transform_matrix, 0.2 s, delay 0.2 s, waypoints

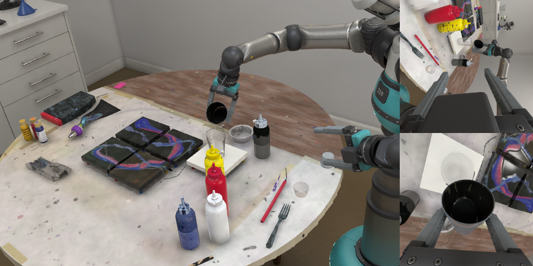R 520 -254 911, 27 -10 -96, 84 -47 28, 64. L 301 191 1054, 43 -80 -41, 19 -36 91, 72. Camera 597 1051 1702, 0 -84 -55, -99 8 -11
right matrix: 0.480 0.836 0.267 0.520 0.876 -0.470 -0.103 -0.254 0.040 0.284 -0.958 0.911; gripper: 0.064
left matrix: 0.882 0.192 0.430 0.301 0.471 -0.361 -0.805 0.191 0.000 0.913 -0.409 1.054; gripper: 0.072

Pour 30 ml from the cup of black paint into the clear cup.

right matrix: 0.480 0.846 0.234 0.521 0.875 -0.439 -0.205 -0.252 -0.070 0.303 -0.950 0.912; gripper: 0.059
left matrix: 0.884 0.189 0.427 0.301 0.467 -0.355 -0.810 0.190 -0.001 0.915 -0.403 1.054
